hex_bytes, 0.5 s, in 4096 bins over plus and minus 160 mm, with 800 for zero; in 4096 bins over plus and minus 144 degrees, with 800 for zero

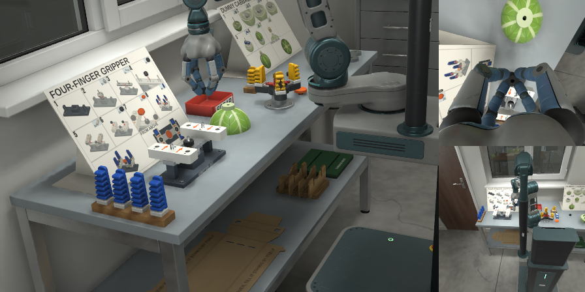R -86 541 1668, 1 100 0, 50 0 -86, 20, tips 0 -19 156, 21 0 157, 0 20 157, -19 0 157. Base. Camera 706, -3 40 92, 100 9 0

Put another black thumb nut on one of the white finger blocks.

519B8B9357F97FF6CDF828008008007F68007F0800800800800800800800800800
